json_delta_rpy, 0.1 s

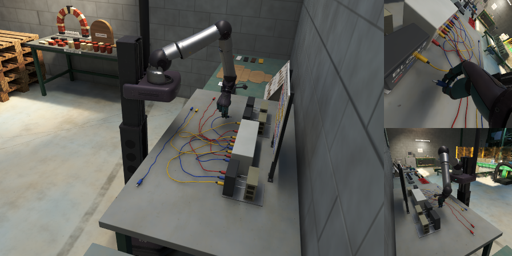R 425 168 62, 0 0 -100, -18 -98 0, 7, tips 13 34 125, 25 56 126, 6 56 126, -10 42 56, -22 42 51. Base. Camera 379 -1368 855, -9 86 -51, 99 13 5

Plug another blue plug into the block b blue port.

{"arm": {"position": {"x": 12.4, "y": -2.6, "z": -2.2}, "rotation": {"roll": -0.1, "pitch": 0.0, "yaw": -2.0}, "grip": 0.00}}
